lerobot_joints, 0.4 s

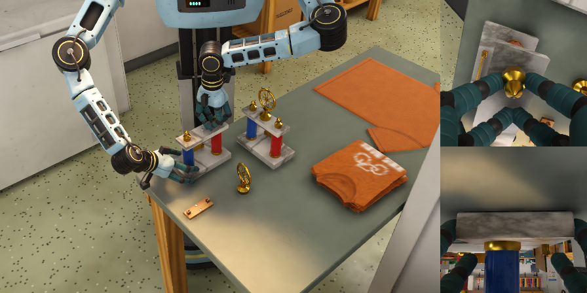R joints 52 40 -100 68 -47 62 -32, 351 -126 31, -41 67 -62, -85 -53 0, 92, tips 19 -53 131, 19 55 131, -19 45 132, -19 -44 132. L joints 79 12 -107 110 -108 76 152, 309 -28 155, 0 0 -100, 64 77 0, 15, tips 19 16 130, 19 -16 130, -19 -5 130, -19 4 130. Torso joints 850. Base. Camera 1320 -154 985, -73 11 -67, 15 99 0
{"right_j1.pos": 52.2, "right_j2.pos": 39.8, "right_j3.pos": -99.5, "right_j4.pos": 68.4, "right_j5.pos": -46.7, "right_j6.pos": 61.7, "right_j7.pos": -31.7, "right_grip.pos": 82, "right_thumb_x.pos": 18.9, "right_thumb_y.pos": -52.5, "right_thumb_z.pos": 130.6, "right_index_x.pos": 18.6, "right_index_y.pos": 55.5, "right_index_z.pos": 130.5, "right_middle_x.pos": -18.6, "right_middle_y.pos": 44.9, "right_middle_z.pos": 132.2, "right_ring_x.pos": -18.6, "right_ring_y.pos": -44.2, "right_ring_z.pos": 132.0, "left_j1.pos": 78.6, "left_j2.pos": 12.0, "left_j3.pos": -106.6, "left_j4.pos": 109.8, "left_j5.pos": -107.7, "left_j6.pos": 76.4, "left_j7.pos": 151.7, "left_grip.pos": 13, "left_thumb_x.pos": 19.0, "left_thumb_y.pos": 15.5, "left_thumb_z.pos": 130.1, "left_index_x.pos": 18.6, "left_index_y.pos": -15.5, "left_index_z.pos": 129.9, "left_middle_x.pos": -18.6, "left_middle_y.pos": -5.5, "left_middle_z.pos": 130.0, "left_ring_x.pos": -18.6, "left_ring_y.pos": 4.4, "left_ring_z.pos": 130.0, "t1.pos": 849.8, "forward.pos": 0.0, "left.pos": 0.0, "turn_left.pos": 0.0}

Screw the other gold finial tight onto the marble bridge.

{"right_j1.pos": 52.2, "right_j2.pos": 39.8, "right_j3.pos": -99.6, "right_j4.pos": 68.5, "right_j5.pos": -46.7, "right_j6.pos": 61.6, "right_j7.pos": -31.7, "right_grip.pos": 67, "right_thumb_x.pos": 18.9, "right_thumb_y.pos": -31.0, "right_thumb_z.pos": 130.5, "right_index_x.pos": 18.6, "right_index_y.pos": 20.4, "right_index_z.pos": 129.6, "right_middle_x.pos": -18.6, "right_middle_y.pos": 22.0, "right_middle_z.pos": 129.9, "right_ring_x.pos": -18.6, "right_ring_y.pos": -22.1, "right_ring_z.pos": 129.9, "left_j1.pos": 80.0, "left_j2.pos": 10.7, "left_j3.pos": -107.8, "left_j4.pos": 109.9, "left_j5.pos": -106.7, "left_j6.pos": 75.4, "left_j7.pos": 134.6, "left_grip.pos": 0, "left_thumb_x.pos": 19.0, "left_thumb_y.pos": -3.7, "left_thumb_z.pos": 121.6, "left_index_x.pos": 18.6, "left_index_y.pos": 12.3, "left_index_z.pos": 115.1, "left_middle_x.pos": -18.6, "left_middle_y.pos": 21.4, "left_middle_z.pos": 112.4, "left_ring_x.pos": -18.6, "left_ring_y.pos": -22.7, "left_ring_z.pos": 111.6, "t1.pos": 849.8, "forward.pos": -0.2, "left.pos": 0.0, "turn_left.pos": 0.0}
